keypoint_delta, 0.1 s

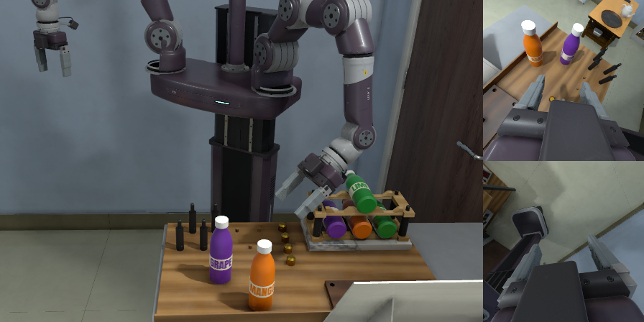R -585 435 1493, 0 100 0, -89 0 46, 94. L 136 571 940, -68 65 -33, -49 -7 87, 71. Base. Camera 752, 2 44 90, 100 -4 0

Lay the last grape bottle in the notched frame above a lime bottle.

R500500499 L464513449499491542458485525 B500500500
